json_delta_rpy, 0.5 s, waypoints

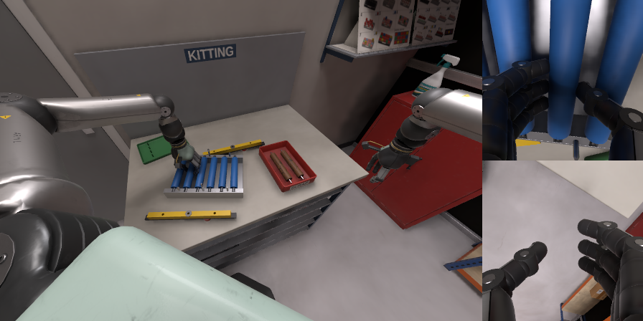R 679 -304 975, 6 -7 -100, 98 -19 7, 32, tips 0 -26 145, 23 24 146, 0 24 146, -23 24 147. L 466 425 906, 2 -7 -100, -39 92 -7, 25, tips 0 22 144, 23 -20 146, 0 -20 146, -23 -20 146. Base. Head 23 48. Camera 127 32 1480, 62 26 -74, 39 -92 0

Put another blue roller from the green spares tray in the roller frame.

{"right": {"position": {"x": 5.7, "y": 0.2, "z": -32.9}, "thumb": {"thumb_x": 0.0, "thumb_y": 0.1, "thumb_z": 0.1}, "index": {"index_x": 0.0, "index_y": 0.3, "index_z": -0.1}, "middle": {"middle_x": 0.0, "middle_y": 0.3, "middle_z": -0.1}, "ring": {"ring_x": 0.0, "ring_y": 0.1, "ring_z": -0.1}}, "left": {"position": {"x": 0.8, "y": 0.4, "z": 2.4}, "rotation": {"roll": 0.0, "pitch": 0.2, "yaw": 0.0}, "grip": 0.22, "thumb": {"thumb_x": 0.0, "thumb_y": 2.0, "thumb_z": -0.4}, "index": {"index_x": 0.0, "index_y": -0.9, "index_z": 0.0}, "middle": {"middle_x": 0.0, "middle_y": -0.9, "middle_z": 0.0}, "ring": {"ring_x": 0.0, "ring_y": -1.0, "ring_z": 0.0}}}
